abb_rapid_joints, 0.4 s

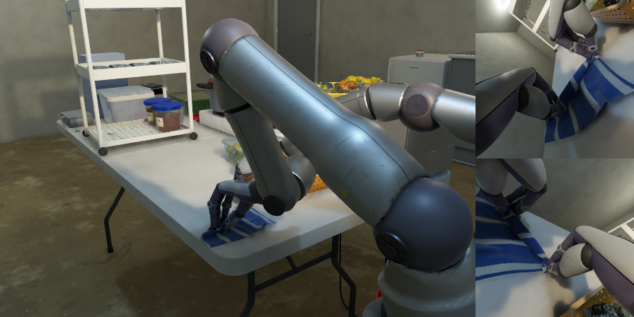R joints -36 86 38 18 24 -57, 622 287 23, 23 16 -96, 30 93 22, 0, tips 17 42 138, 23 55 138, 6 53 139, -12 53 134. L joints 19 44 140 -153 77 149, 500 372 24, 19 40 -90, -84 -41 -36, 0, tips 17 -43 138, 23 -57 139, 5 -55 139, -12 -53 134. Camera -368 519 481, 93 -20 -32, -22 -98 -3
T_ROB_R: MoveAbsJ [-36.3,85.5,38.1,18.3,24.1,-56.8], vmax, fine, tool0;
T_ROB_R: g_MoveTo 0.0;
T_ROB_R: Set_thumb [16.6,42.0,138.1];
T_ROB_R: Set_index [22.7,54.6,138.0];
T_ROB_R: Set_middle [5.5,53.2,138.7];
T_ROB_R: Set_ring [-11.9,52.8,133.8];
T_ROB_L: MoveAbsJ [19.4,44.1,139.8,-153.1,77.4,148.9], vmax, fine, tool0;
T_ROB_L: g_MoveTo 0.0;
T_ROB_L: Set_thumb [17.0,-43.3,137.7];
T_ROB_L: Set_index [22.9,-57.5,138.6];
T_ROB_L: Set_middle [5.5,-54.9,139.3];
T_ROB_L: Set_ring [-11.9,-52.6,133.9];

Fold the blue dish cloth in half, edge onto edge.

T_ROB_R: MoveAbsJ [-36.2,85.5,38.2,18.6,24.3,-57.1], vmax, fine, tool0;
T_ROB_R: Set_thumb [18.6,62.9,130.9];
T_ROB_R: Set_index [21.7,42.2,133.0];
T_ROB_R: Set_middle [5.5,46.4,134.9];
T_ROB_R: Set_ring [-12.4,53.5,133.8];
T_ROB_L: MoveAbsJ [19.2,43.0,139.2,-152.2,73.9,147.6], vmax, fine, tool0;
T_ROB_L: g_MoveTo 0.5;
T_ROB_L: Set_thumb [17.9,-63.3,130.0];
T_ROB_L: Set_index [21.9,-46.2,134.2];
T_ROB_L: Set_middle [5.5,-47.4,135.2];
T_ROB_L: Set_ring [-12.5,-53.3,134.0];
